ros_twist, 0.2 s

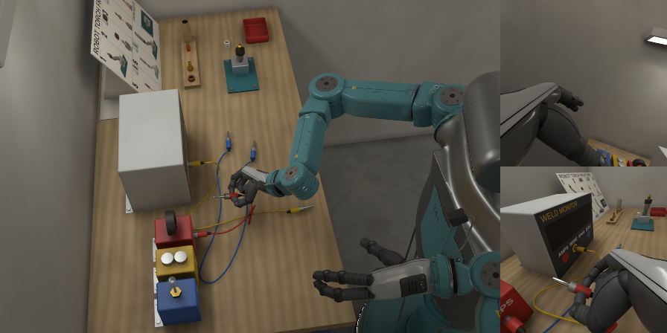R 617 -196 81, 68 19 -71, 16 -98 -11, 2, tips 19 34 106, 18 58 107, 7 45 63. L 446 178 432, 59 -65 -47, -80 -56 -22, 96, tips 15 12 123, 21 -106 124, 4 -106 125. Base. Camera 623 564 1244, -4 -59 -80, -99 11 -3

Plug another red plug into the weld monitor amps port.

right_twist: {linear: {x: 0.025, y: -0.217, z: -0.055}, angular: {x: 0.05, y: 0.35, z: -0.75}}
right_gripper: {position: 0.000}
right_thumb: {thumb_x: 0.000, thumb_y: 0.000, thumb_z: 0.000}
right_index: {index_x: 0.000, index_y: 0.000, index_z: 0.000}
right_middle: {middle_x: 0.000, middle_y: 0.000, middle_z: 0.000}
left_twist: {linear: {x: 0.000, y: 0.000, z: 0.000}, angular: {x: 0.00, y: 0.00, z: 0.00}}
left_gripper: {position: 0.096}
left_thumb: {thumb_x: 0.000, thumb_y: 0.000, thumb_z: 0.000}
left_index: {index_x: 0.000, index_y: 0.000, index_z: 0.000}
left_middle: {middle_x: 0.000, middle_y: 0.000, middle_z: 0.000}
cmd_vel: {linear: {x: 0.000, y: 0.000}, angular: {z: 0.00}}
